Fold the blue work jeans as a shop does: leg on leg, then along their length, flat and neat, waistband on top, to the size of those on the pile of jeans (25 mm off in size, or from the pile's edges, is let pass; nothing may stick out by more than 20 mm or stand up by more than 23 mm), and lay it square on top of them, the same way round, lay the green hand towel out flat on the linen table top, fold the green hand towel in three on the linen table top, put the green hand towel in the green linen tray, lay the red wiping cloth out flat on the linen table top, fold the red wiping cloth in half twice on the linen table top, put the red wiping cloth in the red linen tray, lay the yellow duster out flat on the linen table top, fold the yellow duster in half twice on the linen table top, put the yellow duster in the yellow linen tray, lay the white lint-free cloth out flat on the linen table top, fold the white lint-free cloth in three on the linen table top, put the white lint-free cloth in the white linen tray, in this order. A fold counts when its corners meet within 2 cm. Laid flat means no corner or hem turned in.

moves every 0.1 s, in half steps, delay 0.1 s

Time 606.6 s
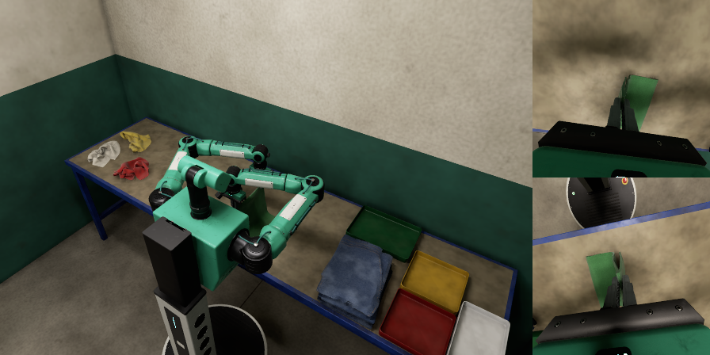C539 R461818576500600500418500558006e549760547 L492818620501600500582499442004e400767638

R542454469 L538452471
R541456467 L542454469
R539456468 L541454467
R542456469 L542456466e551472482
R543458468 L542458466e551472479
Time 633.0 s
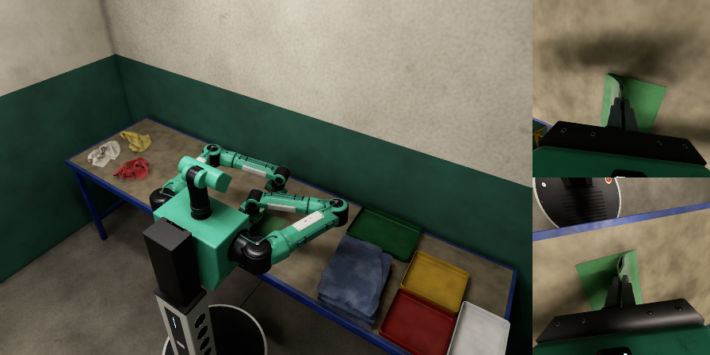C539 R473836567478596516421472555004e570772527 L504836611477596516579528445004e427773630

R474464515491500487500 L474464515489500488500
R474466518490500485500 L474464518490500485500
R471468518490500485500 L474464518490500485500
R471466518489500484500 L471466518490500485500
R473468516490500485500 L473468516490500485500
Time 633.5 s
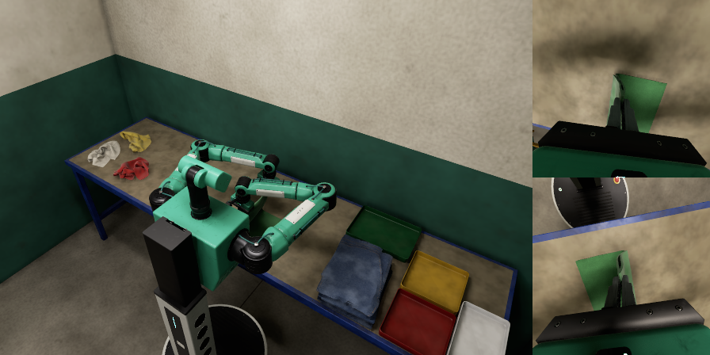C539 R466826573491599507419488557004e558762540 L497826616490599507581513443004e412771635

R477474513492500488500 L477474513491500487500
R484482509496500491500 L484482509492500491500
R492490503498500494500 L492490503
L499496498499500498500
hold
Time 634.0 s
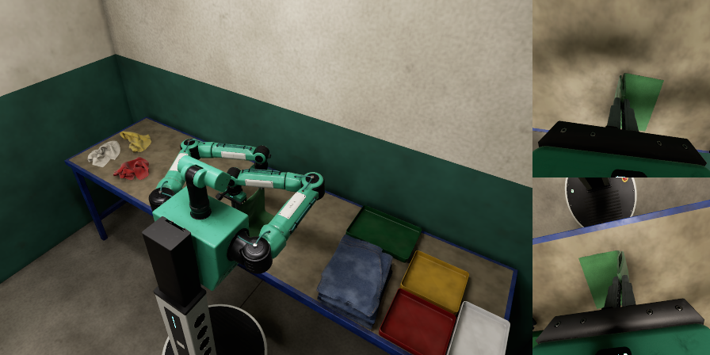C539 R460820577501600501418500558004e548756547 L491820620499600500582500443004e401771638

L501498497
hold
hold
L501498497
R502498496 L502498496
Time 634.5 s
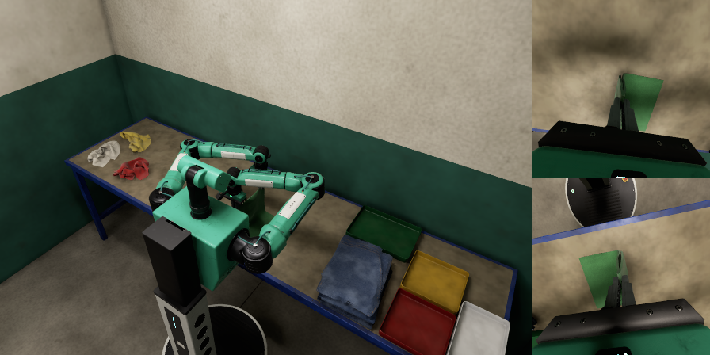C539 R461820576501600501418500558004e548756548 L492820620500600500582500443004e401771638

hold
hold
R499498496
hold
hold
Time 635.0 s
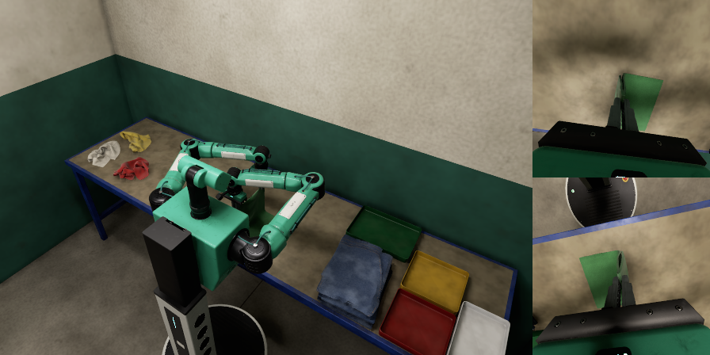C539 R461820576501600501418500558004e548756547 L492820620500600500582500443004e401771638

R505502494499500503500 L505502494501500502500
R512506489503500508500 L510506490503500505500e524492496
R519510485507500510500e538514471 L517512486507500510500
R524512481508500512500e544516465 L520514484510500510500
R524514481505500511500 L519518482510500510500
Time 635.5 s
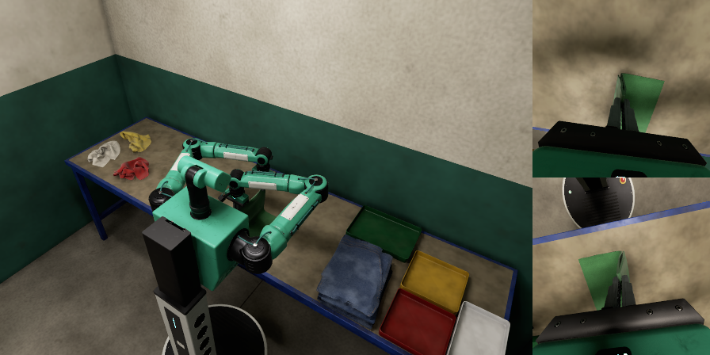C539 R463822575496600503418495558004e553758544 L494822619496600502582505443004e406770637

R520518484505500511500 L520518484507500510500
R519520485507500510500 L519520485507500510500
R519520485508500509500 L519520485507500510500
R519520485508500509500 L519520482508500509500
R519522482507500510500 L519520482508500509500
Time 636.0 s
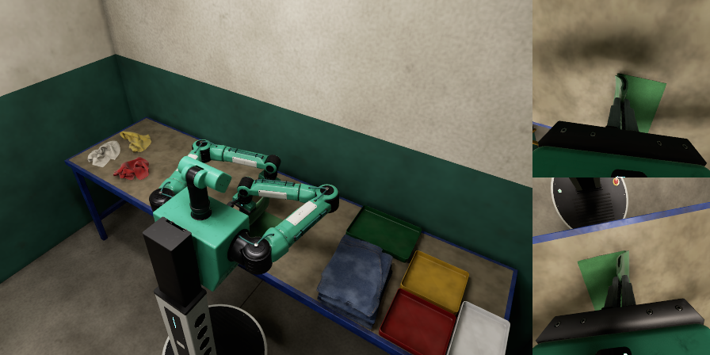C539 R469827571487599509419484557004e563764535 L499827615486599509581517443004e417771634

R519522482506500508500 L519520485506500508500
R519520485506500508500 L517522486506500508500
R517522486506500508500 L517522486506500508500
R517522486506500508500 L516520484506500508500
R516524484506500508500 L517522486507500507500
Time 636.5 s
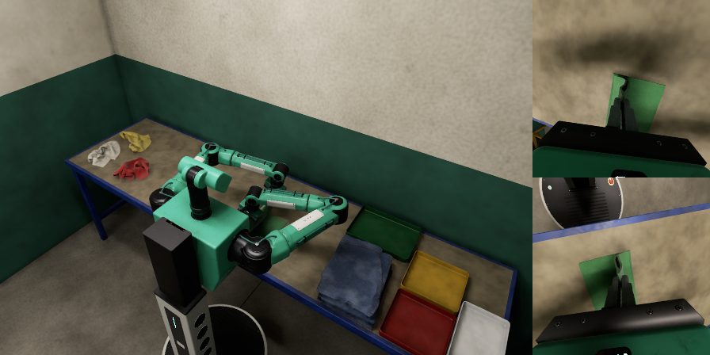C539 R474833567479597515421474556004e571771525 L505834611478597515579526445004e428773630

R517522486506500508500 L517524486507500507500
R516524484506500508500 L517524486506500508500
R516524484505500507500 L515522487505500507500
R514524485505500507500e519520460 L514524488505500507500e532506480
R514524488507500507500e518518459 L514526488506500505500
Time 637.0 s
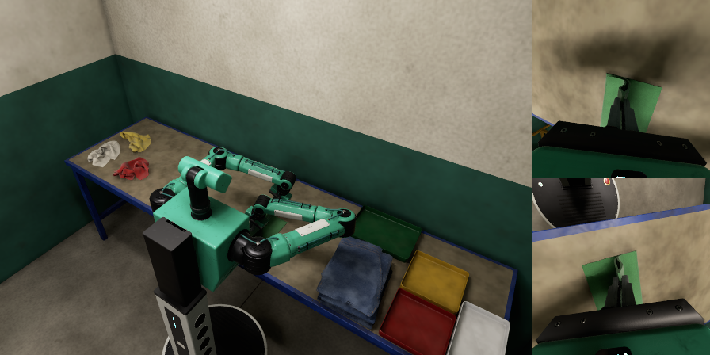C539 R479840563472594519423466554004e578779514 L510840607472594519577534446004e437776625

R512526489507500507500 L514524488506500505500
R514526488505500507500 L512524489505500507500
R512526489505500507500 L512524489506500508500
R513528487505500507500 L512526489506500508500
R512526489505500507500 L514528488506500505500
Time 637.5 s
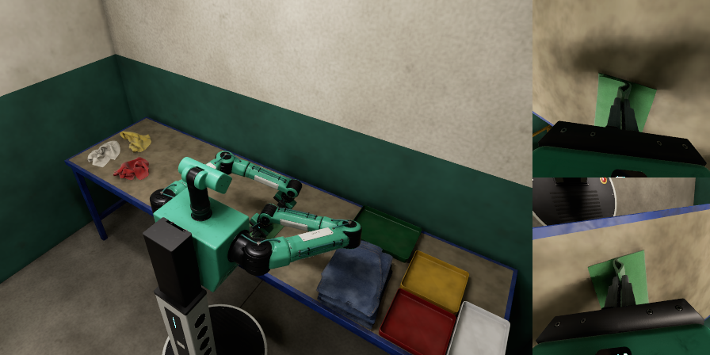C539 R483847560466591524426459552004e582785503 L514848605465591524575542448004e446779619

R512528489505500507500 L511528488506500505500
R510528490505500507500 L509528489505502507500
R510528490506500508500 L509528492505502507500
R510528490506500508500 L510526490505500507500
R509528492506500505500 L509528492506500505500
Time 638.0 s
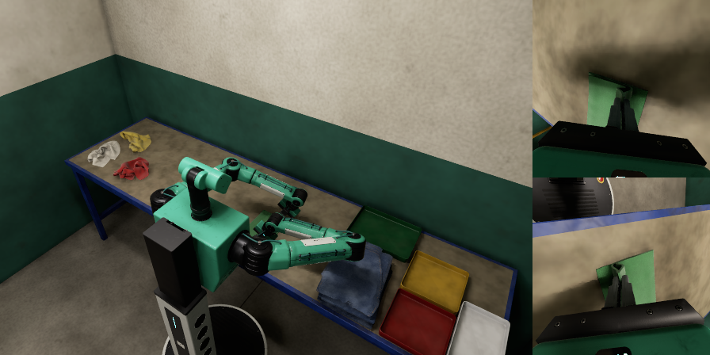C539 R487855557460588527429452551004e585791492 L518856602460587528571549450004e453784612

R507522493505500504500 L507524493505500504500
R504516495502500503500e502502482 L504514495502500503500
R501508497 L501506497
R499502498501500502500
hold
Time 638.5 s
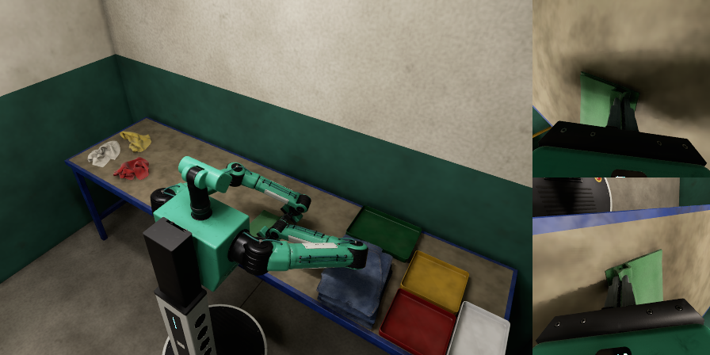C539 R490861556457585530430447549004e586794486 L520861600457585530569553451004e458787607

L497498499
hold
hold
R496498501
R494498502 L496498501
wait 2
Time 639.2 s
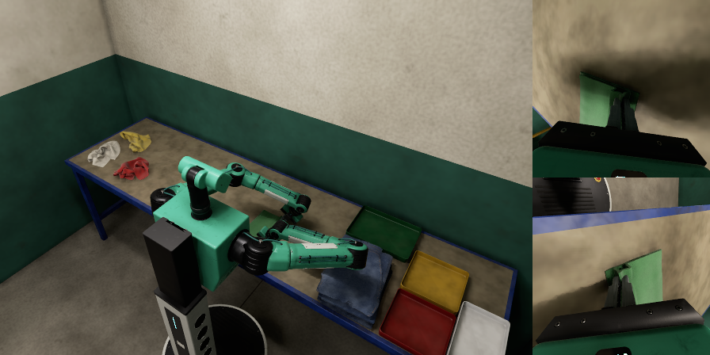C539 R489861556456585530431447549004e586794486 L520862600457585530569553451004e458787607

hold
R501494497 L501494497501500502500
R505490494 L505490494
R507488493 L507488493
R507490493 L507488493
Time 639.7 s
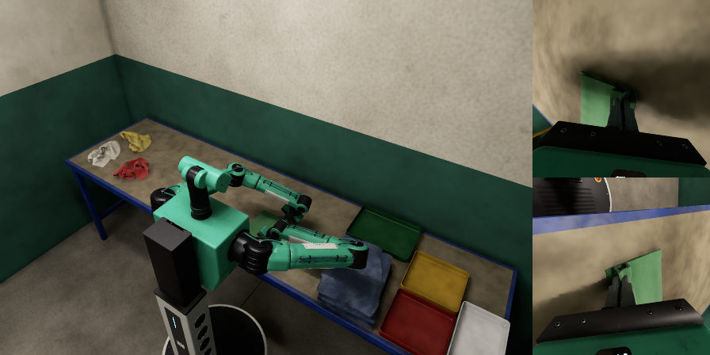C539 R490860555456585530431447549004e586793485 L521860600456585530569553451004e458787607

R505496494501500502500 L505496494503500501500
R505504494502500503500 L505504494504500502500
R505508494502500503500 L505508494502500503500
R505508494502500503500 L505506494502500503500
R502504496 L502502496
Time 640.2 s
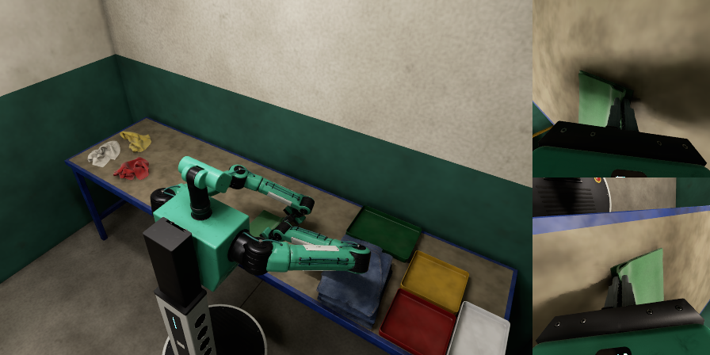C539 R493860554455583531432445548004e587792480 L523861598455583532568555452004e461787603

hold
hold
R491490504499500498500 L491490504499500498500
R484478509497500495500 L486480507497500495500
R477470513494500492500 L477470513494500492500
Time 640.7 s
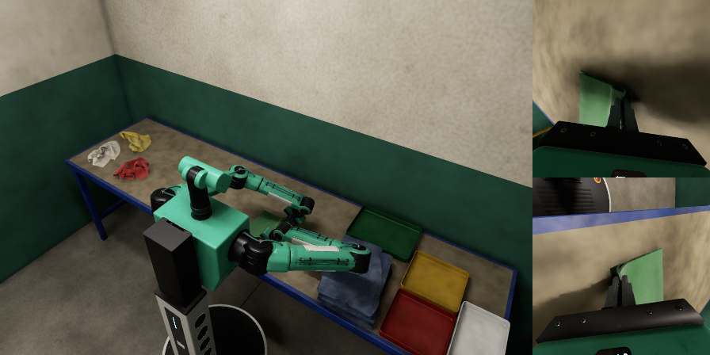C539 R492860554455584531432445548004e587792479 L523860598455584532568555452004e461788603

R474466515493500490500 L473464516494500492500
R471464515493500490500 L473462516493498490500e462472540
R473462516493500490500 L474462515493498490500
R473462516493500490500e484470569 L473462516492500491500
R473464516493500490500 L473464516492500491500
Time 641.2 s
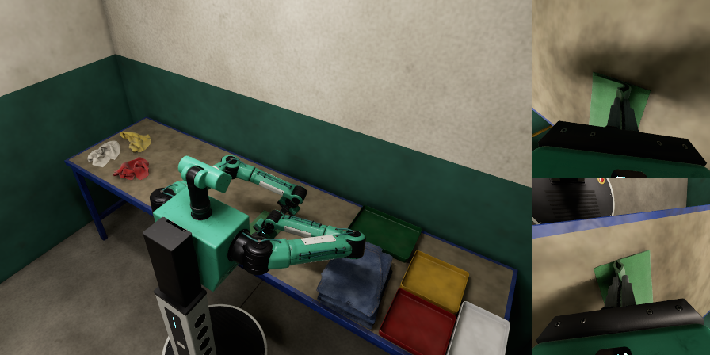C539 R486850558463589525427455552004e585788495 L517851602463589526573545449004e451781614

R473464516492500488500 L474462518493500490500
R473464516492500488500 L473462516492500488500
R473462516492500488500 L473464516492500488500
R474462518492500488500 L473464516492500488500
R474462518492500488500 L475462517492500488500
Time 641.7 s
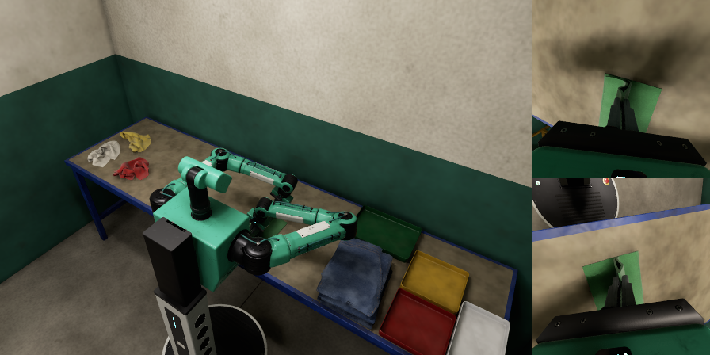C539 R479841563472594519423466554004e579780512 L510841607472594520577534446004e439776624

R473464516492500488500 L475462517492500488500e455482526
R471466515492500488500 L474462518492500491500
R471466515492500488500 L471464518490500490500
R474466518492500488500 L471468518491498487500
R472468519491500487500 L469468519491498487500
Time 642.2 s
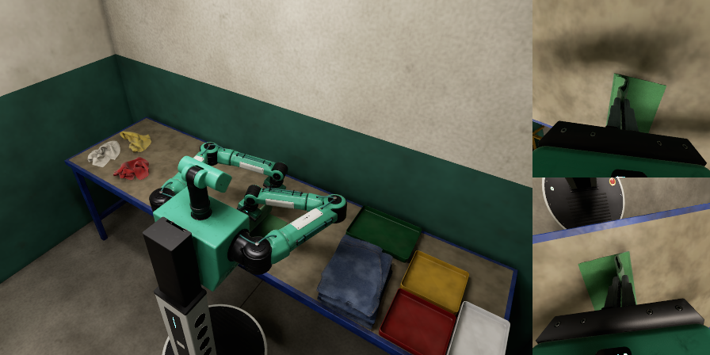C539 R472831568482598512420478556004e569770528 L503832612482598513580522444004e425772631

R469470519490498485500 L468470520491500487500
R468472520490498485500 L468472520490500485500
R468472520491500484500e445462547 L469474519490500485500
R469474519491500484500e446464542 L471474518491500487500e444498514
R476478514492500488500e457476532 L477478516492500488500e454496510
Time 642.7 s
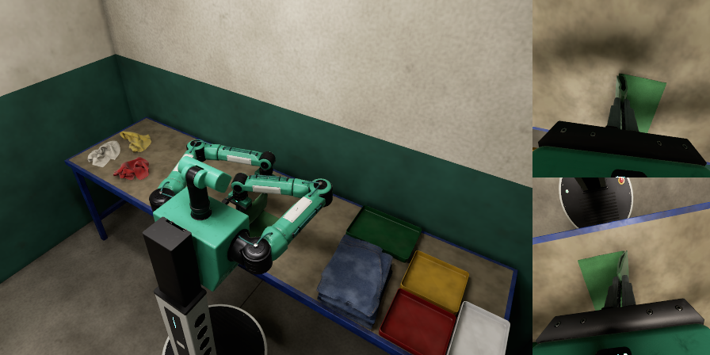C539 R464824574495600503418494557004e556760542 L495825618495600504582507443004e409772636

R482484510494500492500 L482482510494500492500
R491492504 L492492503495500496500
hold
L502498496500500500500
hold
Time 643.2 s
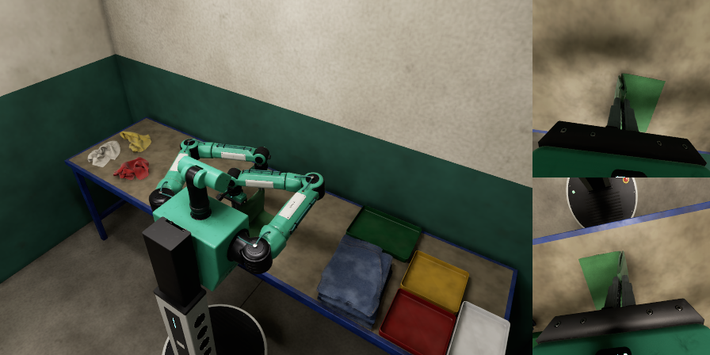C539 R461822576500600500418500557004e548756547 L492822620499600500582500443004e401771638

hold
hold
R502498496
R504498495 L502496496
hold
hold
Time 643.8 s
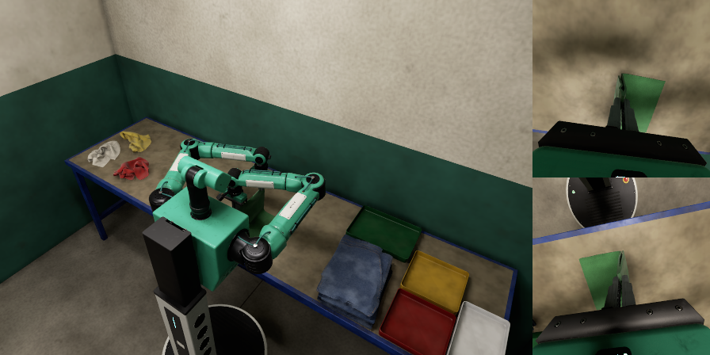C539 R461821576500600500418500557004e549756547 L492822620499600500582500443004e401771638

hold
hold
R505504497501500502500 L505504494501500502500
R512510492505500507500 L510508490505500507500
R518516488507500510500 L515514487507500510500
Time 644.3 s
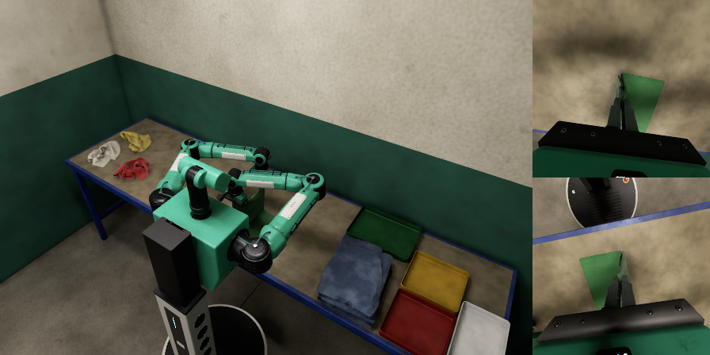C539 R462822576500600500418499557004e549757546 L492822620499600500582501443004e402771637

R521520485508500512500 L520516484510500510500
R520522486507500510500 L520518484510500510500
R520522486507500510500 L519518485507500510500
R519522485507500510500 L518520483507500510500
R520520484507500510500 L518520483508500509500
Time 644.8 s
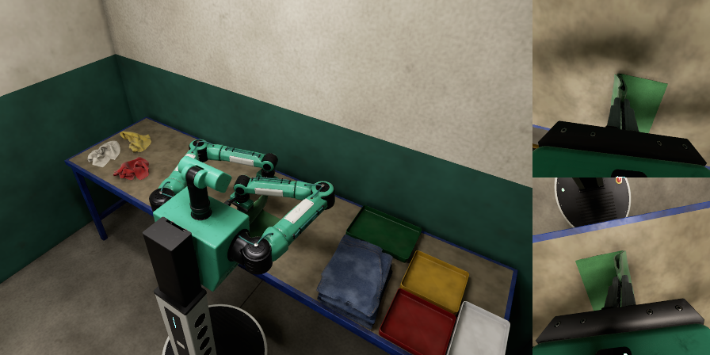C539 R466827573491599506419489557004e559763539 L497827617490599507581512443004e413771635

R519520482507500510500 L520520484508500509500
R518520483507500510500 L520520484507500510500
R519520485506502508500 L519520485506500508500
R519522485506502508500 L519520485506500508500
R519522485506500508500 L517520486506500508500
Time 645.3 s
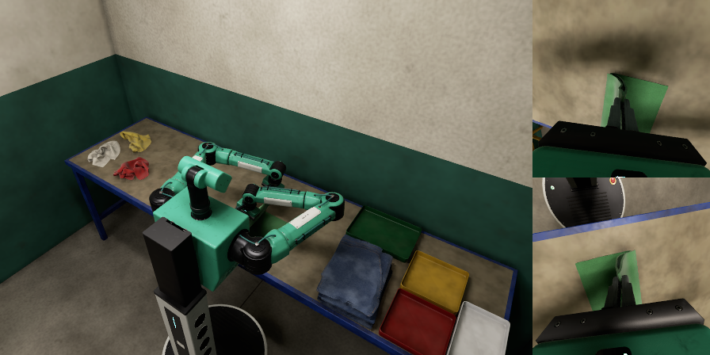C539 R472833569482597513420478556004e568770529 L503833612481597513580523444004e424773631

R519522485506500508500 L518522483506500508500
R519520485506500508500 L518522483507500507500
R519520485506500508500 L516522484507500507500
R519522485507500507500e523518455 L517520486505500507500
R516524484507500507500 L517522486505500507500
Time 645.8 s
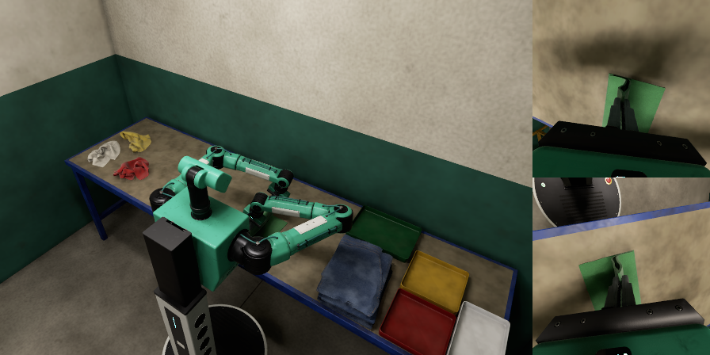C539 R478840565474595517423469555004e576777518 L508839608474595518578532446004e434775627

R514524485505500507500 L517524486506500505500
R514524485505500507500 L515526487507500507500
R514522488505500507500 L514522488506500508500
R515524487505500507500 L513524487505500507500
R515526487506500508500 L515524487505500507500
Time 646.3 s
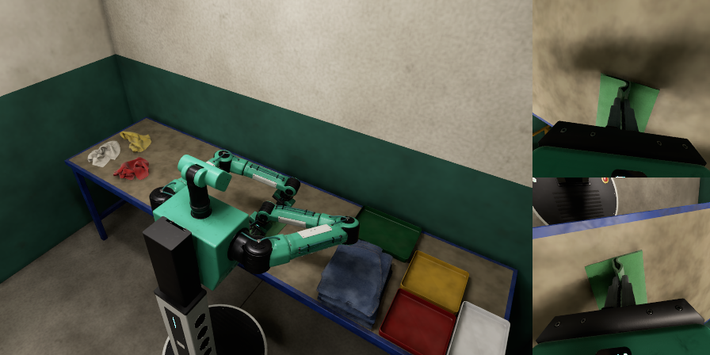C539 R483846561468592522425461553004e581783507 L513846605467592522575540448004e443778621

R514526488506500508500 L515524487505502507500
R514524488505500507500 L514524488506502505500
R514524488506500505500 L512524489506500505500
R511526488506500508500 L512526489506500508500
R512526489506500508500 L512526489506500508500
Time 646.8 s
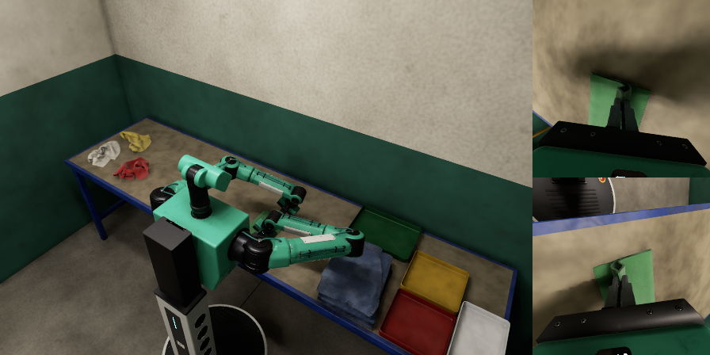C539 R487854558462589526427454551004e584789495 L517853602462589527573546449004e451782614

R512526489506500508500 L512524489507500507500
R512526489507500507500 L512524489507500507500
R509520492505500507500 L508520490505500507500
R505514494503500505500 L505512494502500503500
R501508497 L501506497
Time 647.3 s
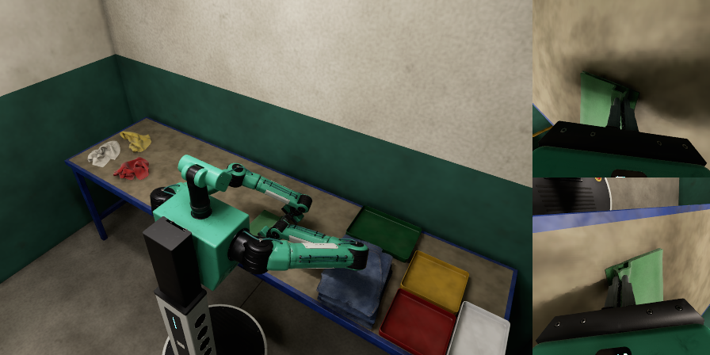C539 R491861556456584530431447549004e586793484 L521860599456584531569554452004e459787606

R499502498
L497498499
L497498499501500502500
hold
hold
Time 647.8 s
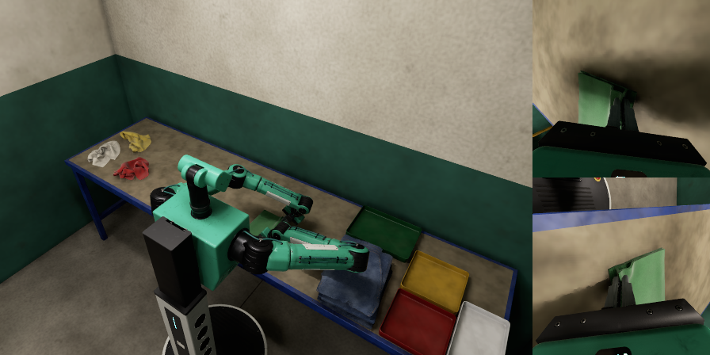C539 R491862555455584531431446548004e586794482 L522861599455584531569555452004e460788605

hold
hold
R494498502 L497498502
L495498503
R494498502
hold
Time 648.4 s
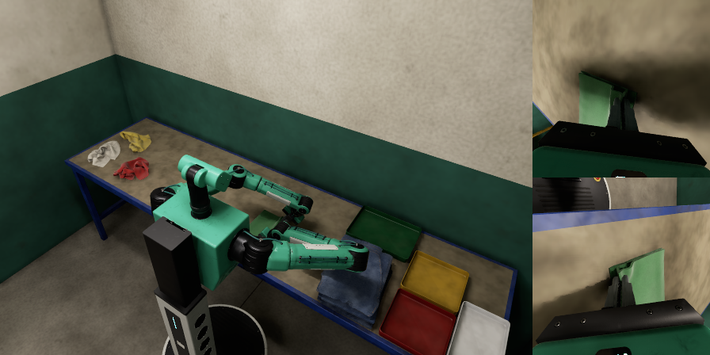C539 R491862555455584531431446548004e586794482 L521861599455584531569555452004e460788605

hold
hold
R501500497 L501500497
R504502495501500502500 L502502496501500502500
R505502494 L504502495
R505500494501500502514 L504502495501500502514
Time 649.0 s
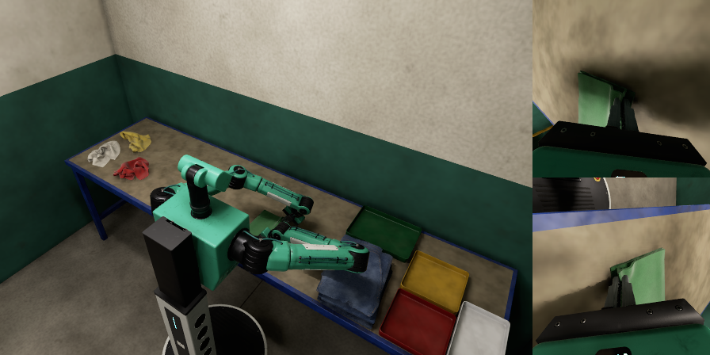C539 R492862555455583531432445548004e586794481 L522862599454583531568555452004e460788604

R502500496500500500503 L502500496500500500503
R501500497498500497495 L501498497498500497495
R499500498497500495500 L501498497498500494500
R499498498495500493505 L499498498497500492496
R501498497497500495500 L501498497495500493500
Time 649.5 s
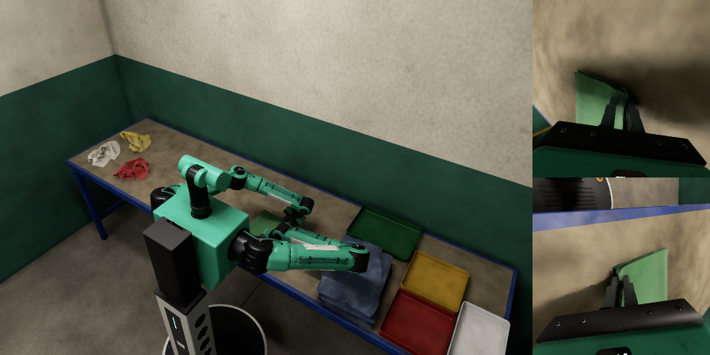C539 R493862554456585530431447549014e586793481 L523862598456585531569553452014e461789603

R502498496497500495503 L501498497497500495503
R509498492494500492500 L508498490495500493500
R514498485493500490503 L515496487493500490503
R516498484493500490500 L519496485492500488500
R519498485493500490504 L519496485493500490504
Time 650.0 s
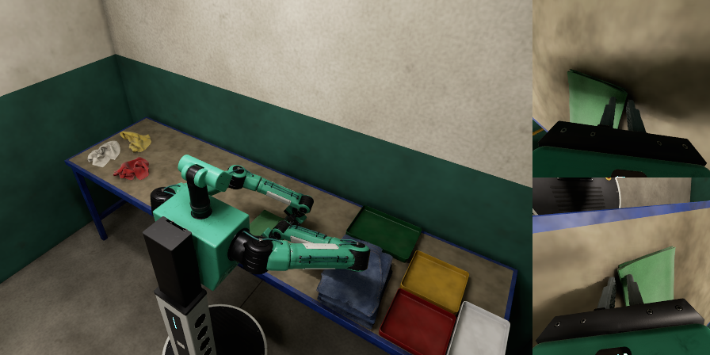C539 R496862552462589526427454551020e586792482 L526862596462589526573546449020e460789605

R519496485492500488500 L519498485493500490500
R519494485492500488500 L519496485492500488500
R514482488491500487500 L511482488491500487500
R507470493490500485500e500468529 L507468493490500485503
R502462496489500484500 L503460498489500484500
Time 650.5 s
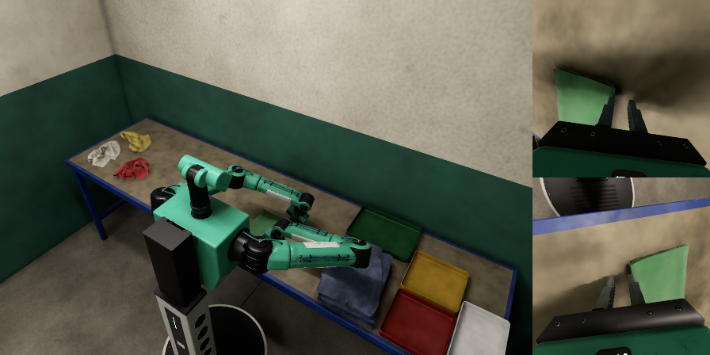C539 R501860548472594519423466554024e587788482 L531860592472594519577534446027e459789605

R502462496489500484504 L503460498489500484500
R504462495489500484500 L504460495489500484500
R504460495489500484505 L504460492489500484503e475484524
R504458495489500484500 L504460495489500484500
R504462495489500484500 L504462495490500485500
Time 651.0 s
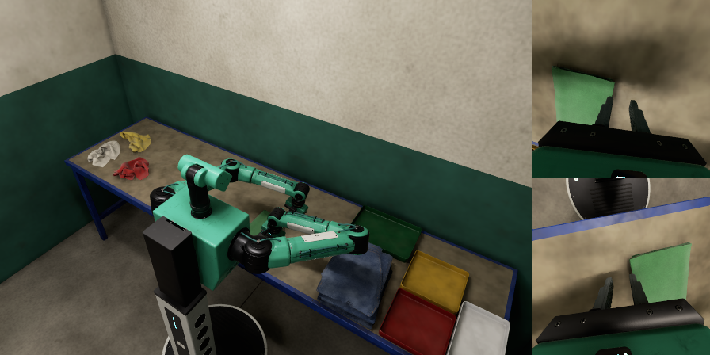C539 R503849547487599509419484557030e586778492 L533849591487599509581516444030e452785613

R501478497493500490500 L501476497493500490500
R499492498 L499490498
R499498498499500498500
hold
hold
